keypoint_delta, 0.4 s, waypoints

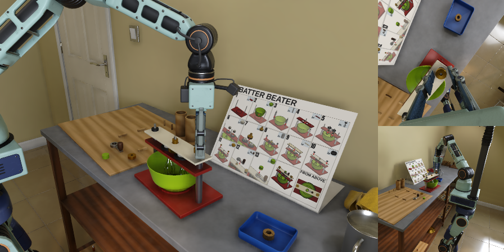R 29 364 720, 0 100 1, -1 1 -100, 43. Base. Camera 559, 0 39 92, 100 0 0

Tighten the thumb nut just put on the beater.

R500500501480500497517500503 B500500500
